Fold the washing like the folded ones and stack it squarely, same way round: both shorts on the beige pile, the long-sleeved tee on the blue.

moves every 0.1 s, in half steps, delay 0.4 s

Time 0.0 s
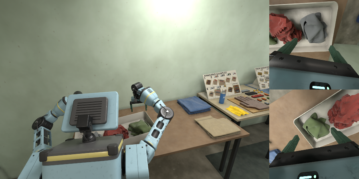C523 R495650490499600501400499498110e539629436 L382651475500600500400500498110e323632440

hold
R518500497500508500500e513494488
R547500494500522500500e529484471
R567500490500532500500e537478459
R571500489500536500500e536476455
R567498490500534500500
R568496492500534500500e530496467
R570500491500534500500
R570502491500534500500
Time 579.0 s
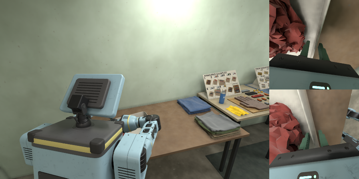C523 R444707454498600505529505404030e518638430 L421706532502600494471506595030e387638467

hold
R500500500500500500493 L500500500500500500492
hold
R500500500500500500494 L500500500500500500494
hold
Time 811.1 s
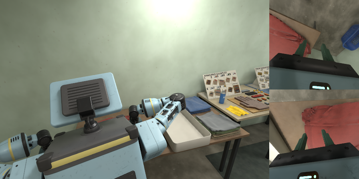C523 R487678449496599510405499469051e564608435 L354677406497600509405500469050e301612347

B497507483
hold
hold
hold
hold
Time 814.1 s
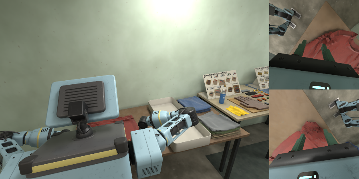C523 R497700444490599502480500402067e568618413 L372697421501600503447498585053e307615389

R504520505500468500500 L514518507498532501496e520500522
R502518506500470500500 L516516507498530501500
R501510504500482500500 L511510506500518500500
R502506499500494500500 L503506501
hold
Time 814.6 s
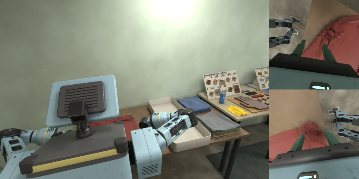C523 R498705445490599498510499400070e567620414 L376702423500600501474500597055e311617395

hold
hold
hold
hold
R485514489502500495490 L508520503500500500497
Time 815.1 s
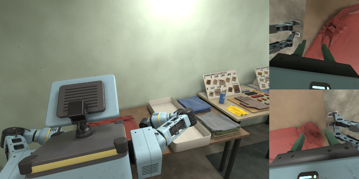C523 R499706445490599497518499402070e567620415 L378704423500600500482500598055e313617397

R470530478502500488481 L515538505500500500504
R462538474501500487500 L517548506
R463534478504500488500 L514546507
R477530486 L510538503
R491526493501500497500 L504528500
R500526500 L500524500
R501526502 L500522500
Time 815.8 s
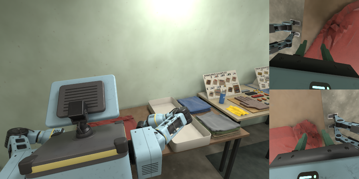C523 R492712441497600499518499402051e559622424 L381711424500600500482500598049e317623401

R503524501 L500522500e507508506
R502520499e499518498 L498520501
R500514500 L498514501
hold
hold
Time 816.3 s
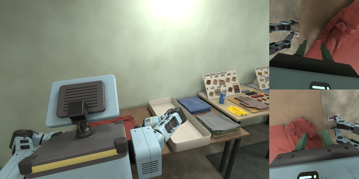C523 R491720440500600500518500402051e556626427 L382719425500600500482500598049e318627403

hold
hold
R501500502500500500493 L498502501498500501494
R500500504500500500487 L499502503498500501488
L500502504500500500500
R498500505498500501494 L501502502500500500494
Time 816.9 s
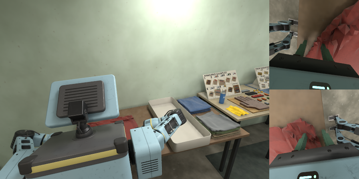C523 R491722440500600500518500402051e556627427 L381721425500600501482499598048e319627403

L501502502
R500500504500500500493 L501502502498500501494
R500500504 L500502504
R500500504500500500494 L500502504499500498493
R500500504 L500502504
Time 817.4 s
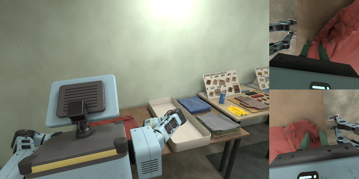C523 R491722441499600499518499402032e555627427 L381721426500600501482499598031e319627403

R498500505500500500494 L500502504500500500494
L500502504
R499502503500500500495 L499502503500500500496
R500502504 L497502503
R500500504500500500495 L497502503
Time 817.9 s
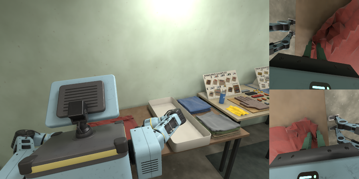C523 R490722442499600499518499402013e555627427 L381721427500600501482499598012e319627403

R500500504 L500502504
L500502504
R499500503 L499500503
R501498502 L498498501
L498498501498500501495
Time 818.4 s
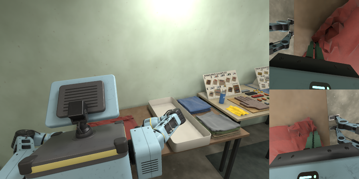C523 R490722443500600499518500402004e555627428 L381721428500600501482499598007e319627403

L500500500
L500500500500500500500
hold
L500500500
hold
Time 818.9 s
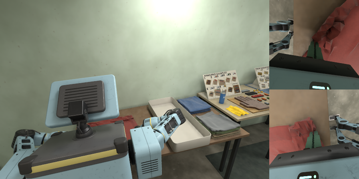C523 R490722443499600499518500402004e555627428 L381721428500600500482500598004e319627404

hold
hold
hold
L500502500
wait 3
R496462510497500499500 L500474504496500500500
R494426522496500500500 L498448512493500499500
R492414538496500500500 L493436526490500497500
R489426554495500498500 L491444536488500498500
R484436573495500498500e471466525 L489452552488500498500
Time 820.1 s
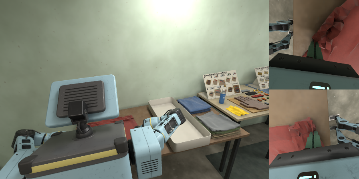C523 R490719444500600499518499402004e555626428 L381719428500600499482501598004e319626403

R479446586495500498500 L489462563490500497500e517480517
R478458595495500498500 L487472570490500497500
R478468600496500500500 L485478575491500499500
R478492600496500500500 L484494573489500500500
R476506602496500500500 L482502574491500499500
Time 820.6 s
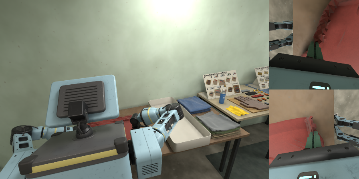C523 R487700460501600494518494402004e550617431 L379705439502599490482511598004e320619405

R479522597496500500500e421522538 L483512571492500497500
R482532585497500499500 L486522562493500499500
R490524551 L492514538496500500500
hold
R503500501
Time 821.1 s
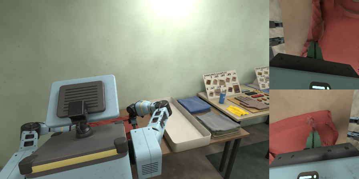C523 R481698487501599488518488402004e532619442 L374703459504598481482520596004e330623412

hold
L500502500
hold
hold
hold
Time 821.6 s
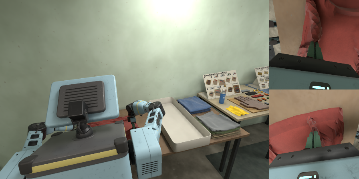C523 R479701493501599489518489402004e526622444 L373705464504598479482522596004e333625414

hold
hold
hold
hold
R498508516 L497508508496500500500
R496518534 L496516517491500499500
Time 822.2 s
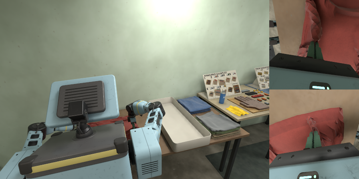C523 R479701493501599489518489402004e526622444 L373705464504598479482522596004e333625414

R492524540 L496520523488500498500
R493524537502500499500 L496518523490500497500
R495526530 L494518517
R497528525 L496518512e523510508
R498530522 L496516512
R498532522 L497516510
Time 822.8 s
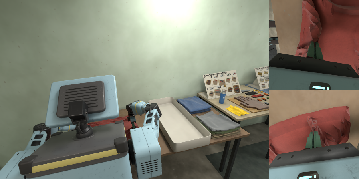C523 R478705501502599489518488402004e519627446 L373709468506596472483529594004e340630418

R497538519 L499518507
R494538513 L499514507
R497524508
hold
L500500500
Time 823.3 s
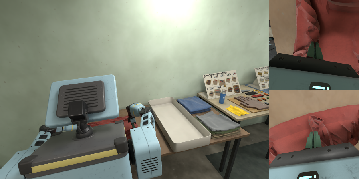C523 R478714507502599489518489402004e508634447 L372714471506596471483529594004e345633419

hold
hold
R500500500500500500515
R500498500501500502513
hold
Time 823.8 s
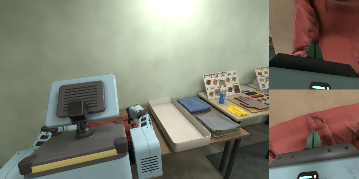C523 R477717508502599489518489402004e505637446 L372714472506596472483529594004e346634419

R499498503500500500507
R499498503
R499494503500500500509
R502476506
R505458507
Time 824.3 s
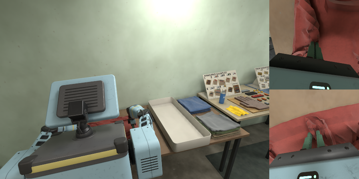C523 R477717508501599490518490402017e505637446 L372714472505596472483529594004e346634419

R505448507
R506450504500500500506e517464504
R511466485502500499500
R519482462504500500500
R525488449505500502504
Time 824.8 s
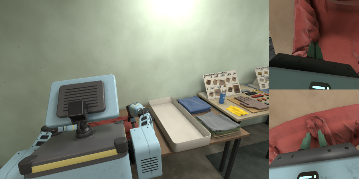C523 R478709509501599490518490402026e507633447 L372714472506596472483529594004e346634419

R528486437505500502500
R530484425507500501504e593464469
R533482420507500501500
R534480417507500501500
R532494418
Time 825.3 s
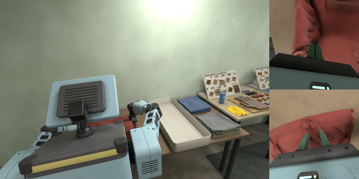C523 R483703499501600494518494402036e526624444 L372714472506596472483529594004e346634419

R524510421501500502504e557492464
R522522420
R522524420
R524524419
R523524424
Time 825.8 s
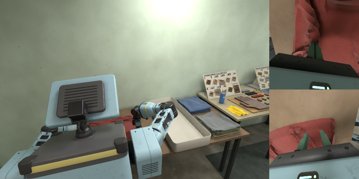C523 R491701478499600500518500402044e548618433 L372714472506596472483529594004e346634419

R514516449
R504506479500500500505
hold
hold
R500500500499500498497
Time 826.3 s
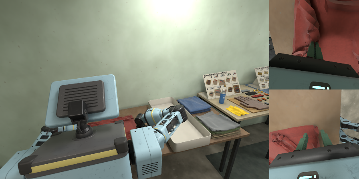C523 R496707458499600500518500402044e558620425 L372714472506596472483529594004e346634419

hold
hold
hold
hold
R491518499
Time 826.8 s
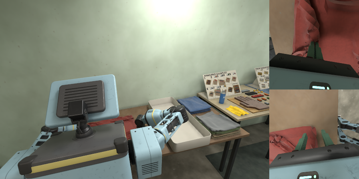C523 R496707458500600500518500402046e558620425 L372714472505596472483529594004e346634419

R483536496500500500496e481508518
R478544494
R479540496
R488532496
R497524497
R499520498
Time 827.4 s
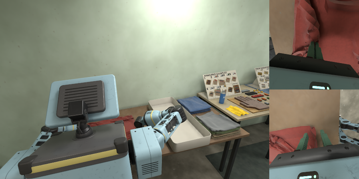C523 R493713457500600500518500402042e555622428 L372715472505596472483529594004e346634419

R500520500
R498522501
R500522500500500500495
R500512500
R499504503500500500490
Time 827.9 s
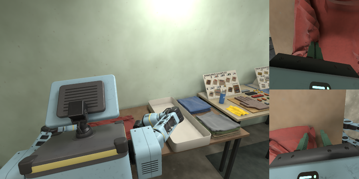C523 R492720457500600500517500402042e552626430 L372714472506596472483529594004e346634419

hold
R499500503500500500495
R499500503
R500500504500500500495
R500500504
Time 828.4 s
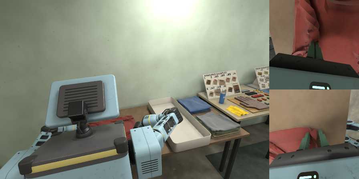C523 R491722457500600500518500402031e551627430 L372714472506596472483529594004e346634419

R499500503498500501495
R499502503
R499502503500498500494
R500500504
R500500504500500500497
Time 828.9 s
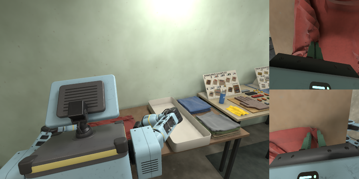C523 R491722458500600499517499402017e551627431 L372714472506596472483529594004e346634419

hold
R499502503500500500495
hold
R499500503
R499498503
